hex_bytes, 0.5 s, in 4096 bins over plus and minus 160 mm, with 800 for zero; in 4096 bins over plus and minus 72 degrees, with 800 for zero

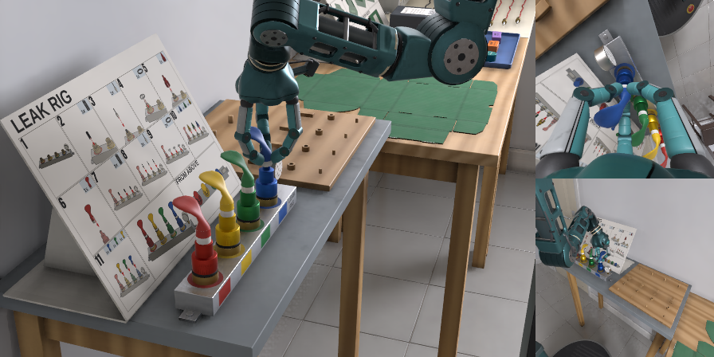R -3 501 1141, 0 100 0, 19 0 -98, 11, tips 0 -12 151, 11 6 152, -15 9 152. Base. Camera 605, 0 43 90, 100 0 0

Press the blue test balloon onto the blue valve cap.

8007FE84A800800800E3A7F37ED7F980080080080F7FF7FE800800800
